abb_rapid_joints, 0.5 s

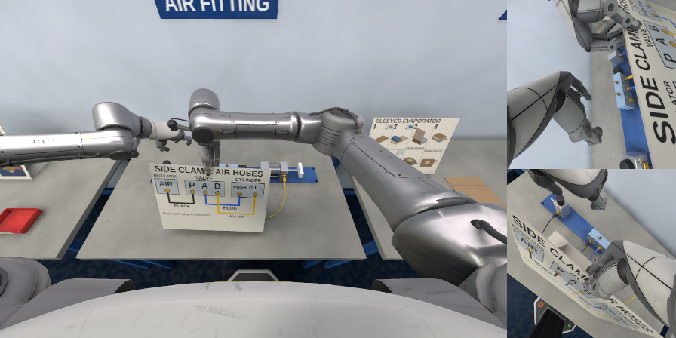R joints 74 14 -68 101 73 -92 92, 481 162 292, -59 1 -80, 80 14 -59, 0, tips 17 41 133, 25 55 134, 6 53 134, -12 51 131. L joints 59 84 -79 126 54 -30 4, 594 297 296, 31 15 -94, -44 90 0, 42, tips 12 -11 131, 16 -91 132, 7 -47 80, -11 -44 71. Torso joints 907. Base. Head 0 53. Camera 131 3 776, 60 0 -80, 0 -100 0
T_ROB_R: MoveAbsJ [74.0,13.7,-68.4,100.7,73.4,-92.1,91.6], vmax, fine, tool0;
T_ROB_R: g_MoveTo 0.0;
T_ROB_R: Set_thumb [17.1,41.0,132.8];
T_ROB_R: Set_index [24.6,54.8,134.4];
T_ROB_R: Set_middle [6.1,53.4,134.1];
T_ROB_R: Set_ring [-11.7,51.1,131.5];
T_ROB_L: MoveAbsJ [58.7,83.5,-79.0,126.3,54.1,-30.5,4.2], vmax, fine, tool0;
T_ROB_L: g_MoveTo 41.7;
T_ROB_L: Set_thumb [12.4,-11.0,130.7];
T_ROB_L: Set_index [16.0,-90.8,132.0];
T_ROB_L: Set_middle [6.5,-46.9,79.8];
T_ROB_L: Set_ring [-10.9,-43.5,71.0];
Set_torso [906.5];
Set_base [0.0,0.0,0.0];
Set_head [0.0,53.2];

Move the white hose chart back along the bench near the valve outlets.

T_ROB_R: MoveAbsJ [72.1,11.9,-72.0,98.9,68.3,-89.5,91.6], vmax, fine, tool0;
T_ROB_R: Set_thumb [16.1,78.9,111.8];
T_ROB_R: Set_index [19.1,31.2,121.5];
T_ROB_R: Set_middle [4.9,40.3,126.5];
T_ROB_R: Set_ring [-11.6,47.2,128.9];
T_ROB_L: g_MoveTo 41.8;
T_ROB_L: Set_thumb [12.2,-10.9,130.7];
T_ROB_L: Set_index [16.5,-91.3,131.3];
T_ROB_L: Set_middle [6.2,-47.1,79.2];
T_ROB_L: Set_ring [-11.0,-43.5,70.4];
